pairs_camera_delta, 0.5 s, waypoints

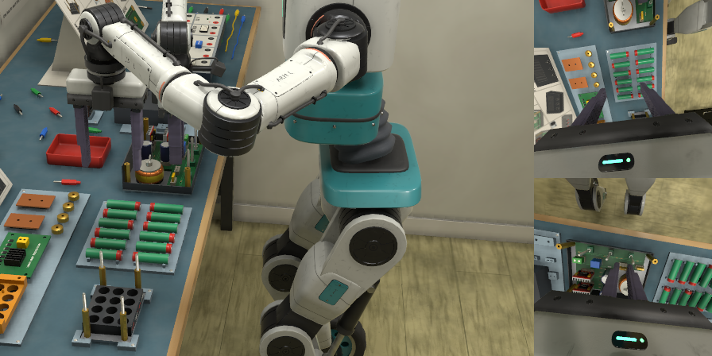R -185 -47 1825, -3 85 53, -7 53 -85, 18. L -277 -32 1589, -4 85 53, 100 7 -4, 80. Base. Camera 984, 4 -85 -53

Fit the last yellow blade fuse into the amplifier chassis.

R: position x=-1 y=+19 z=+12 rotation rx=-0.1 ry=-0.2 rz=+0.1 grip=-18 | L: position x=+0 y=+0 z=+0 | base forward=+0 left=+0 turn_left=+0.0
